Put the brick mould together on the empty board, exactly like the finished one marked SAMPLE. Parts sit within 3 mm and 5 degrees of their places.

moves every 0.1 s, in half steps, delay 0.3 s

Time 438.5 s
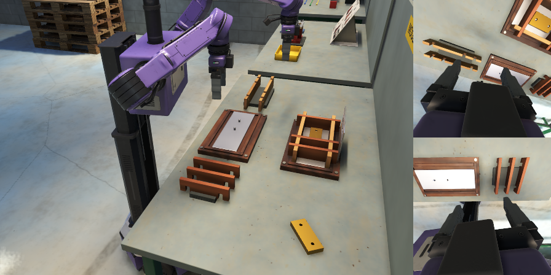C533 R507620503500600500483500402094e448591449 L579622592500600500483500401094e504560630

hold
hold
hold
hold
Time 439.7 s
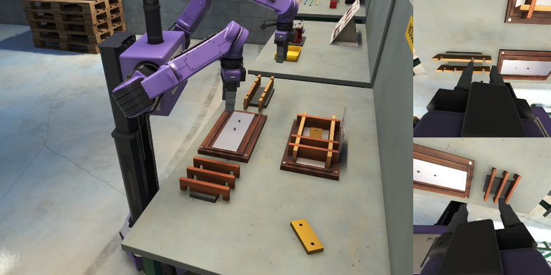C533 R517629486491600499517501401072e451597447 L576633601500600500442500419040e505560641

R571566380490428516500 L484570564500584500500e510534584
R572566379488428514500 L484570564500582500500e510538584
R572566379486428514500 L483570562500582500500e509544582
R574564378483428511500 L483570562502582499500e507544579
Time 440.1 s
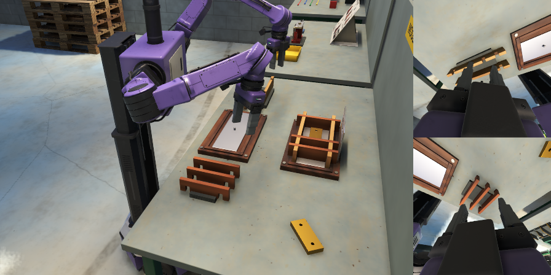C533 R528640467483598491553501415072e458602447 L573644611500600500411500454040e506563654

R574564378482428509500 L483570562502584499500e504550576
R575564376482428506500 L483570559502582499500e503552572
R578564377482428506500 L486568550500570500500
R578564377481428505500 L489564534501554502500
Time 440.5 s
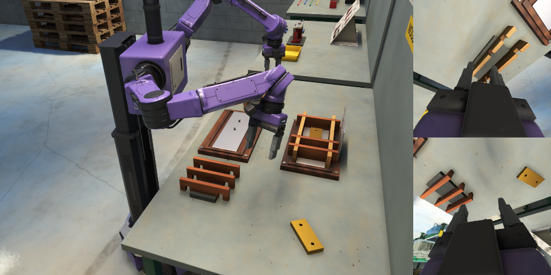C533 R539650448482596477582501442072e466608449 L571656621500600500400500498040e507570668

R580564378480428503500 L493544521500534500500
R580564378479428499500
R580564383480430498500
R574562390479434496500
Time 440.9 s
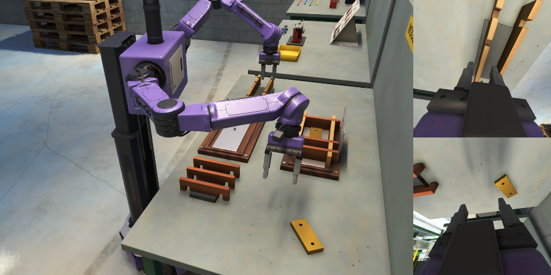C533 R551660429490592463597502477072e473616451 L569666628500600500405500532040e508577675

R560560414483446495500
R544552442486460496500
R525536467492476496500
L500500500
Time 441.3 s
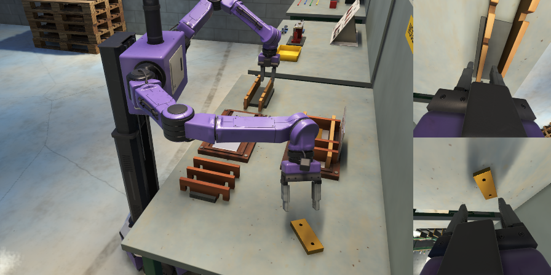C533 R563671411505588454599501513072e478620454 L569667628500600500406500535040e508578676

hold
hold
hold
R500532503
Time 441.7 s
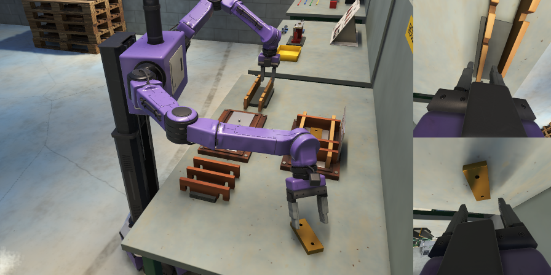C533 R566676407511587452597501523072e479622454 L569667628500600500406500535040e508578676

R500562503e501528504
R497576502
R498566501
R500544500
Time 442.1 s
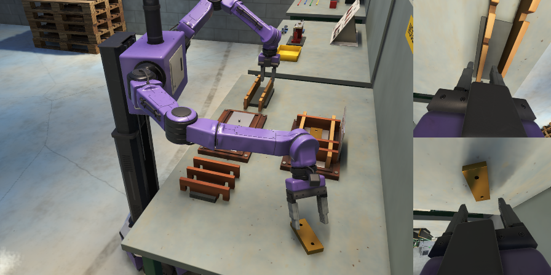C533 R566679407511587451597501523072e479623454 L569667629500600500406500534040e508578676

R500526500
R500512500
hold
hold
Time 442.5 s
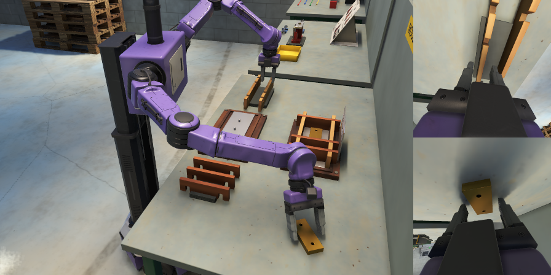C533 R566688407511587451597500523072e480627455 L569667628500600500406500534040e508578676

hold
hold
R498500501500500500460
R498500501500500500460
R500500500500500500460
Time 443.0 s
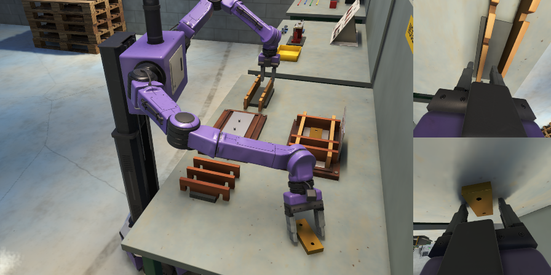C533 R566689407511587451597500523072e480627455 L569667628500600500406500534040e508578676

R500500500500500500490
R500500500500500500490
R500500500500500500490
hold
hold
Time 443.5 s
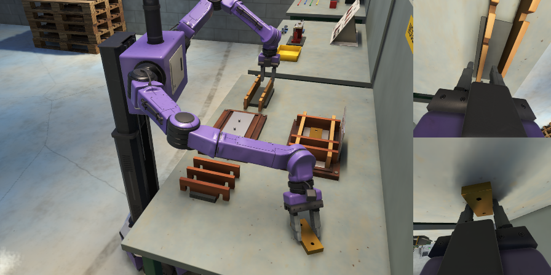C533 R566689407511587451597500523046e480627455 L569667629500600500406500534040e508578676

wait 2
R500488500
R498474507
R490452533500504500500
R481434569499510498500
R471436605499514498500
R464448628499516498500e467486480
R461466638500516500500e473490486
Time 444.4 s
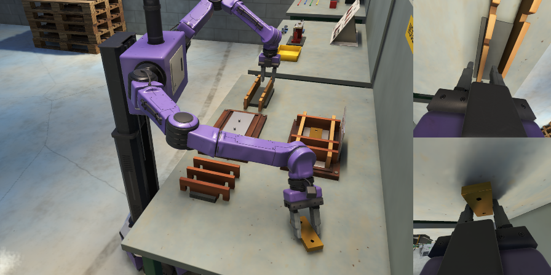C533 R565684411510587451598500522046e477625453 L569667628500600500406500534040e508578676

R461478641500516500500e489494493
R460484639501516502500
R461482641500516500500
R459484642500516500500
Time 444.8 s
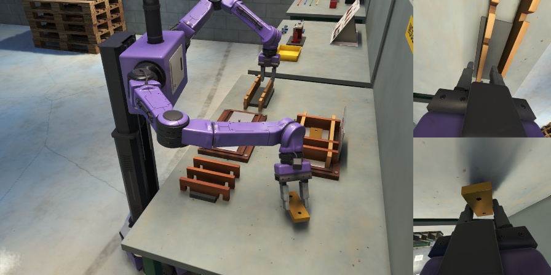C533 R559678431507586450599500513046e472623451 L569667628500600500406500534040e508578676

R461482644500516500500e526490513
R461486644500516500500
R461484644500516500500
R461486644500516500500
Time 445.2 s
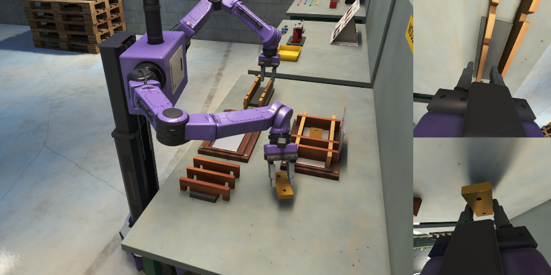C533 R553676454502587450600500504046e473620451 L569667628500600500406500534040e508578676

R461484644500516500500
R461484644500516500500e559466542
R461484644500516500500e561464548
R461484644500516500500e567464559
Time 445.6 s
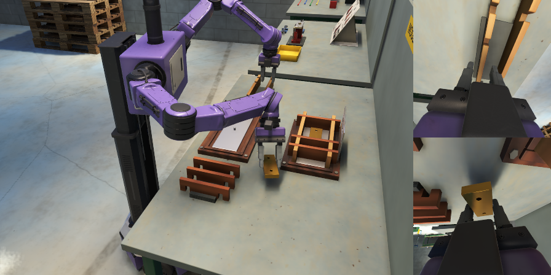C533 R547675476498587450600500496046e480617455 L569667628500600500406500534040e508578676

R461484644500516500500e567452569
R461484644500516500500e567454575
R459486645500518500500
R459484645500518500500
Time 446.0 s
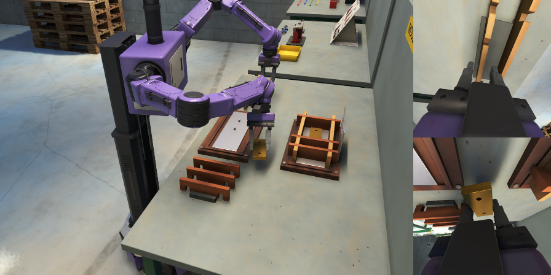C533 R541673499494587451599500487046e490611463 L569667628500600500406500534040e508578676

R459486645500516500500
R461486644500516500500e552464604
R459488642500516500500
R461492638500516500500
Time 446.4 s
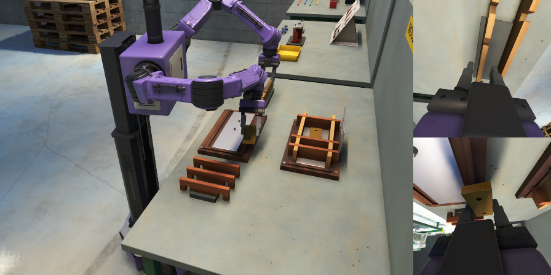C533 R535671521489587451597500477046e500604477 L569667628500600500406500534040e508578676

R464500628500514500500e534488604
R471518599500512500500e526506581
R481530566
R489528534
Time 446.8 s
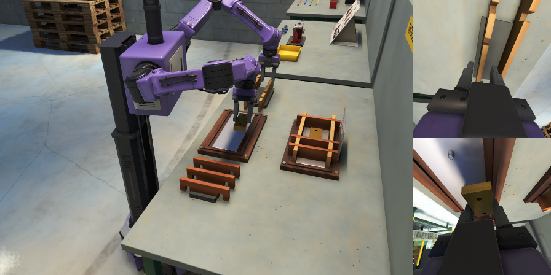C533 R529671543485586452595500469046e507599494 L569667629500600500406500534040e508578676

R496516514502502499500
hold
hold
hold
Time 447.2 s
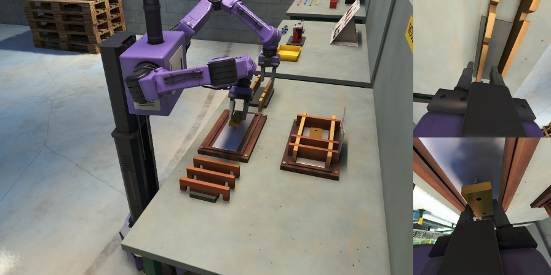C533 R526675551483586453594500466046e510602501 L569667629500600500406500534040e508578676

hold
R498504501 L499540498
R498512501 L496578498
R498518501 L496600498
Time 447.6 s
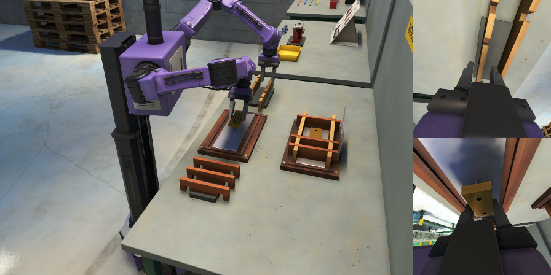C533 R526675552483587453594500466046e510602501 L569667629500600500406500534040e508578676

R500520500 L497592500
R500518500 L498564501500500500500
R498518501 L498540501
R498516501500500500500 L500518500
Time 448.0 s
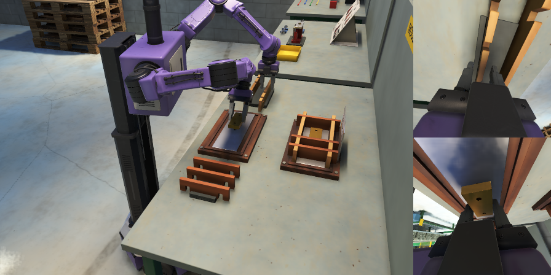C533 R526678552483587453594500466046e510604502 L569680628500600500406500534040e513582674

R500512500
R500506500
hold
hold
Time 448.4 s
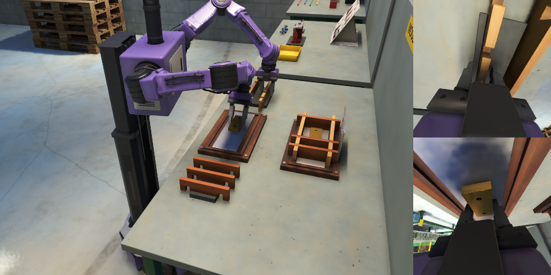C533 R526681552483587453594500466046e511606502 L569685628500600500406500534040e515584673

R499502498500500500510 L498500501500500500460
R499502498500500500509
hold
hold
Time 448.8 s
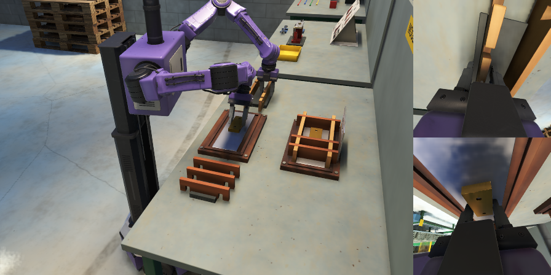C533 R526682552483587453594500466056e511606502 L569685628500600500406500534023e515584673

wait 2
R500476500e498488497 L499478498e493496508
R498452497502504499500e493470491 L498456494
R488430472508524497500e477452449 L488434466
R474428444514548492500e459446407 L475430430
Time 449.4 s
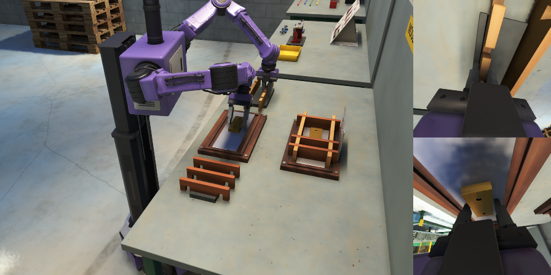C533 R526682551483587453594500466055e511606502 L569685628500600500406500534018e514584674

R462442410520566489500e437458363 L462442395
R459460390520576487500e418472345 L455460372
R456478380520578484500e399488340 L452480362
R457486378518580484481e381502344 L452490362
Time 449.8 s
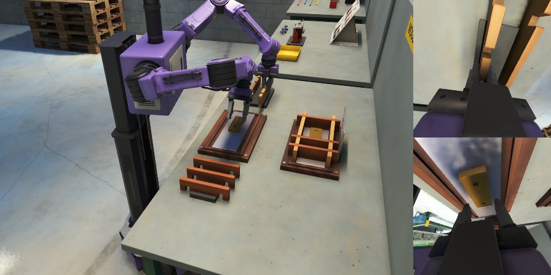C533 R524672547479589460588499453055e506599490 L567676623500600499406500534018e513579671

R456490380515580480500e363512353 L450494363
R456490377514580479500e346522367 L447494363
R457490376510578477500e333530382 L449494362
R459492374510578477500e322546401 L448494360
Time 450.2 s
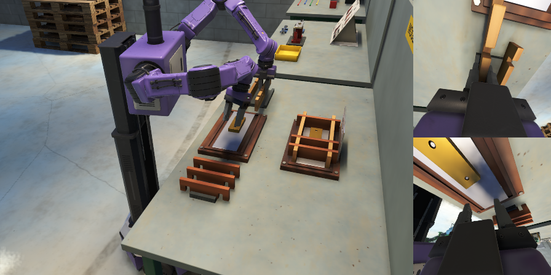C533 R518668528475595480560500420036e488598465 L559672601500600501406500534018e516574657

R462492375504578476500e321560422 L451494360
R462492375501578476500 L449496362
R463494373499578476500 L450494363
R466498379497574477500 L450496363
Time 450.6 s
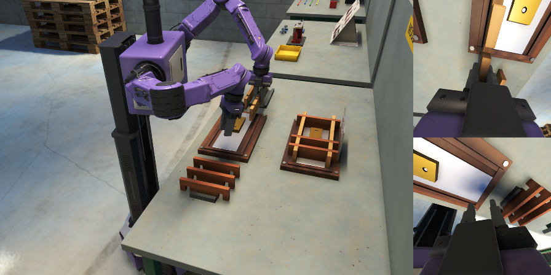C533 R511666508483598496521500402036e460604447 L551671579500600501406500534018e518572640

R471510403496560482500 L453502366
R479520432496542488500 L455510375498500501500
R490520462 L467524404
R496514482498510497500 L480536439e503534446
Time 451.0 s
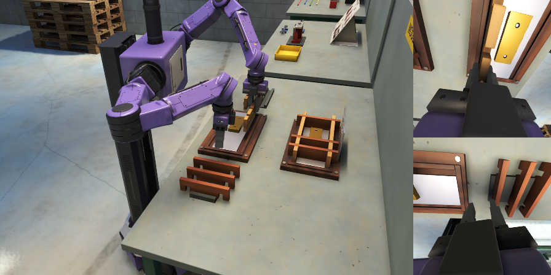C533 R505665489496600501479501402036e434618443 L543671557500600501406500534018e517573622

L492530471e506524472
L497518490e507514489
hold
hold
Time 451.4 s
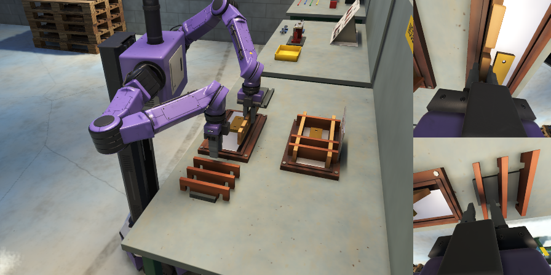C533 R503668482500600500466500406036e429622444 L538675542499600500406499534018e517578611

hold
hold
L500504500496500501500
L500508497493500501500
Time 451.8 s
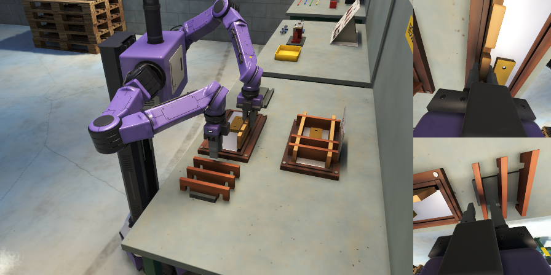C533 R503668482500600500466500406036e428622444 L537676541499600500406499534018e517579611

L499514498493500501500
L500514500494500499500
L501512504
L503510508
L503508508503500500500
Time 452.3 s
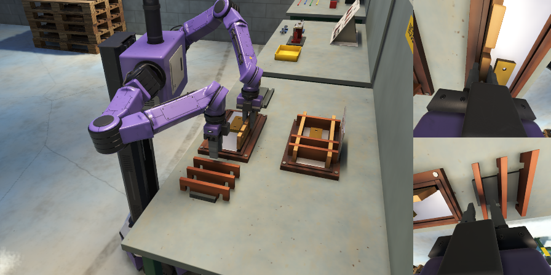C533 R503668482500600500466500406036e428622444 L537678541499600497406500534018e518579611

L501510504504500499500
L500510500506500498500
L499512498506500498500
L499508498
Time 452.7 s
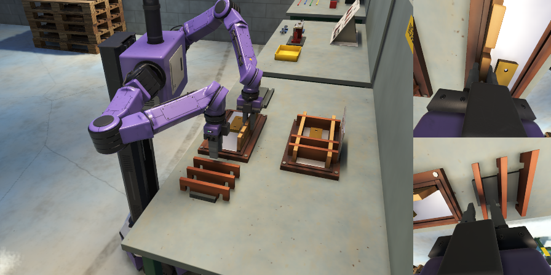C533 R503668482500600500466500406036e428622444 L538680542499600496406500534018e518580611

hold
hold
hold
L500502500500500500512
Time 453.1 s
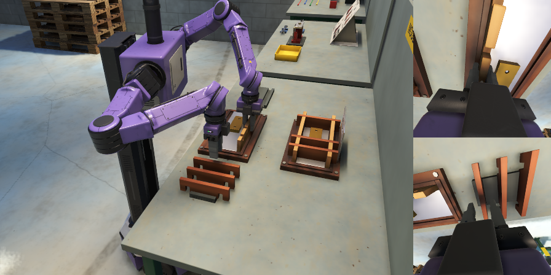C533 R503668482500600500466500406036e428622444 L538681541500600500406500534018e518581609

hold
hold
hold
hold
hold
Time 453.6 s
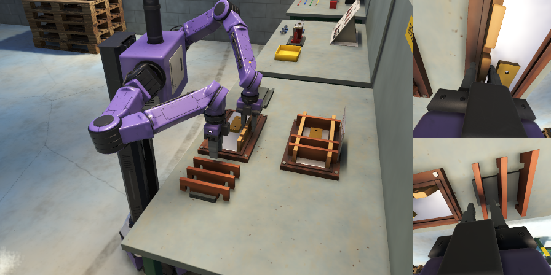C533 R503668482500600500466500406036e428622444 L538682541500600500406500534030e518581609

L500456500
L499414506
L505392535
L509406572
L516438610e495452609
L520466632
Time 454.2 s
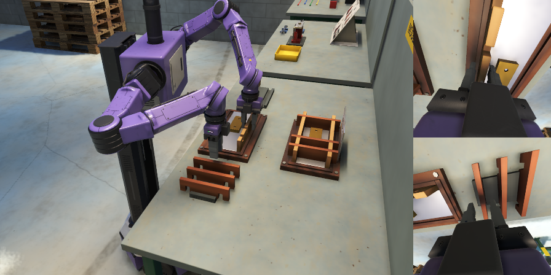C533 R504668482500600500466500406036e428622444 L538674542500600500406500534030e516576612

L523486645
L523494648501500502510
L523496648
L520498648
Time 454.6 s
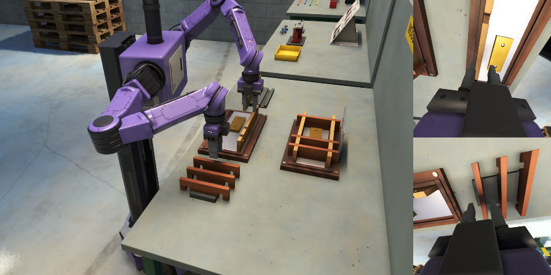C533 R503668482500600500466500406036e428622444 L540664558501600499406501534030e515569630

L521500649e476504624
L521500649e470510623
L523500648e466518621
L523500648e460522616
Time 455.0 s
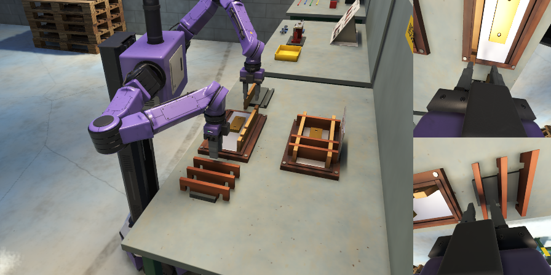C533 R503668482501600500466500406036e428622444 L544663581500600499406501534040e512567650

L521502649e454528613
L523502648e448532608
L520504645e446538599
L520506635e450542588
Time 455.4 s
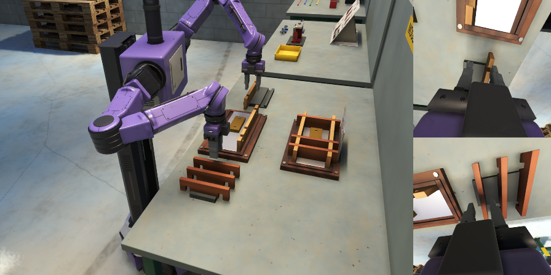C533 R503668482501600500466500406036e428622444 L548663605500600499406501534040e505570670

L515516608
L511526575
L505524542
hold
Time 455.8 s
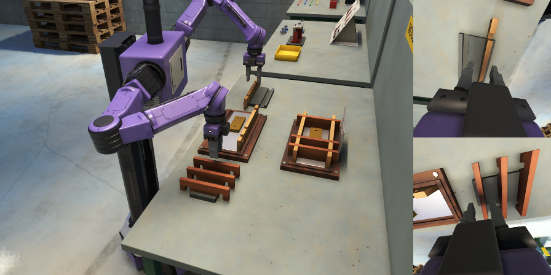C533 R503668482500600500466500406036e428622444 L551663627500600499406501534040e497576685

hold
hold
hold
L500542500
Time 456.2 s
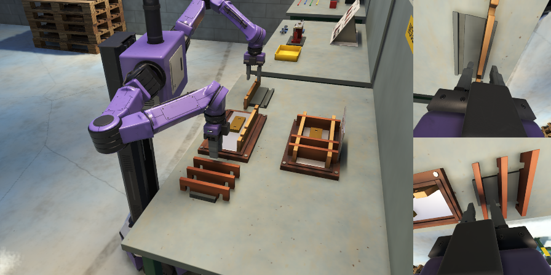C533 R503668482500600500466500406036e428622444 L552667634500600499406500534040e496579688

L500580500
L500602500e542532492
L500592500e538532493
L500564500
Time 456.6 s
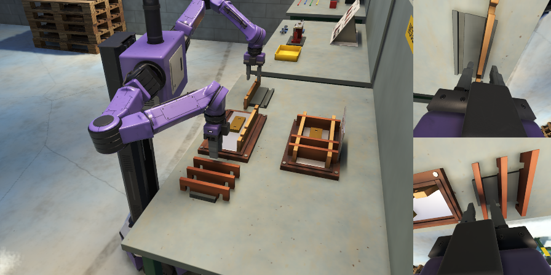C533 R503668482501600500466500406036e428622444 L552669634500600500406500534040e498580687

L498540501
L500520500
L500508500
hold
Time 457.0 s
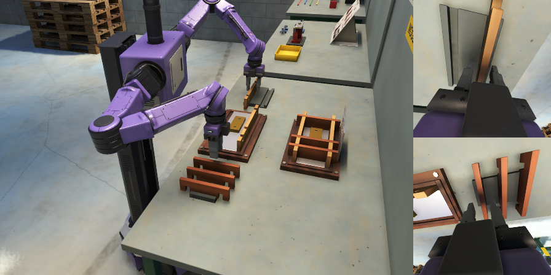C533 R504668482500600500466500406036e428622444 L552683634500600500406500534040e504584686

hold
hold
L498500501500500500460
hold
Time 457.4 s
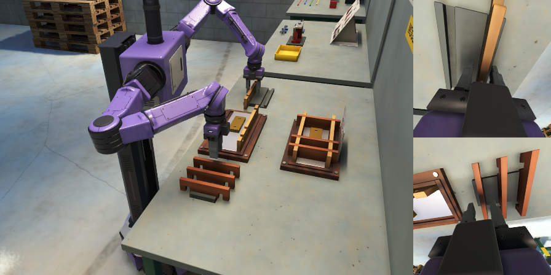C533 R503668482500600500466500406036e428622444 L552685634500600500406500534040e504584686

L500500500
hold
hold
hold
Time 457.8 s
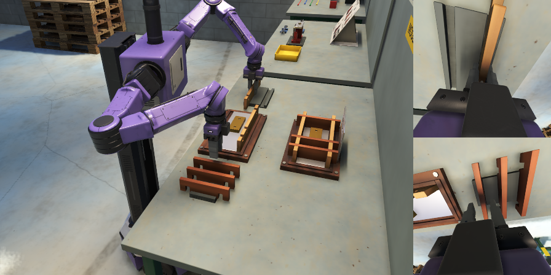C533 R503668482500600500466500406036e428622444 L552685634500600500406500534018e504584686

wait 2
L500478500
L499456498500504500500
L495428491500526500500
L489414480500552500500
L479416461500572500500e481490508
L471428441500582500500e493492498
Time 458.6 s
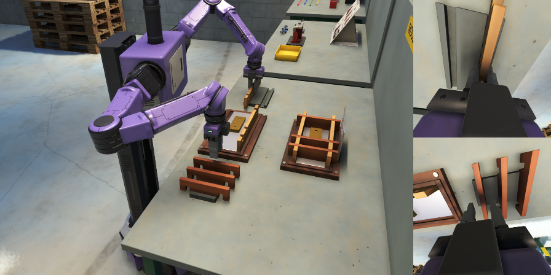C533 R504668482500600500466500406036e428622444 L552681634500600500406500535018e502583686

L463446425500584500500e509490485
L458462415500584500500e520488474
L455472411500584500500e528488468
L454480409500584500500
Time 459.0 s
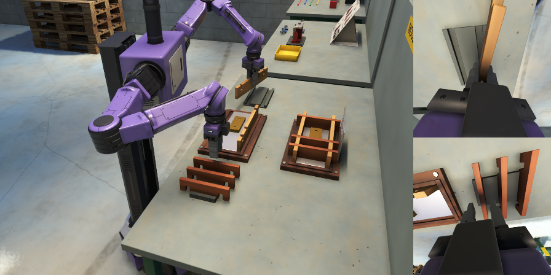C533 R503668482500600500466500406036e428622444 L549668628500600500426500567018e499581687

L454484409500584500500
L454486406498582501500
L454486406498582501500
L454486406498584501500
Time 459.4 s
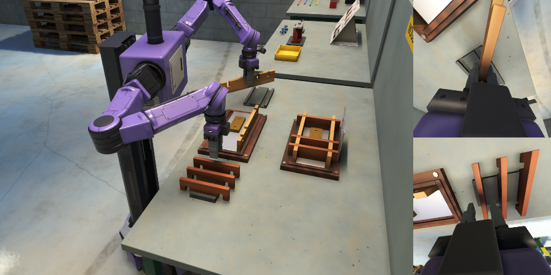C533 R503668482500600500466500406036e428622444 L542664614500600500465500594018e504578681

L454486406498584501500
L454486406498584501500e541500439
L454486406498584501500e541504436
L454488406497584500500e539506433
